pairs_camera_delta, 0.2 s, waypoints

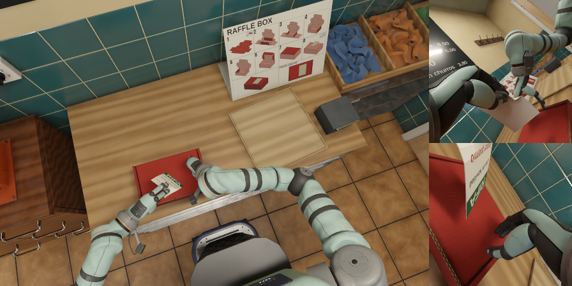R -67 96 921, 0 31 95, -58 -77 25, 27, tips 12 19 105, 18 59 105, 4 60 106. L -147 146 788, 48 -30 82, -47 71 53, 0, tips 10 -39 102, 17 -44 104, 4 -54 106. Base. Camera 1010, 1 -30 -95

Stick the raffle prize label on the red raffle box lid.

R: position x=+3 y=-29 z=-4 rotation rx=-2.7 ry=+2.8 rz=+2.7 grip=-22 thumb thumb_x=+1 thumb_y=+12 thumb_z=-4 index index_x=-1 index_y=-7 index_z=-2 middle middle_x=+0 middle_y=-5 middle_z=-2 | L: position x=+0 y=+0 z=+0 grip=+1 thumb thumb_x=+3 thumb_y=-6 thumb_z=-2 index index_x=+0 index_y=+7 index_z=-3 middle middle_x=+0 middle_y=+0 middle_z=+0 | base forward=+0 left=+0 turn_left=+0.0
